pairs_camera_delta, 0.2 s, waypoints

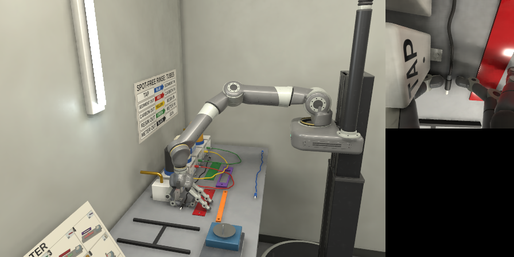R -44 363 1403, 6 96 28, 98 0 -21, 23, tips 0 -25 157, 30 125 156, 0 22 160, -30 124 157. Base. Camera 1570, -3 -95 -30

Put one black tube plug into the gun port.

position x=+0 y=+1 z=+0 rotation rx=+0.0 ry=-0.1 rz=+0.1 grip=-1 thumb thumb_x=+0 thumb_y=+0 thumb_z=+0 index index_x=+0 index_y=+0 index_z=+0 middle middle_x=+0 middle_y=+0 middle_z=+0 ring ring_x=+0 ring_y=+0 ring_z=+0 | base forward=+0 left=+0 turn_left=+0.0
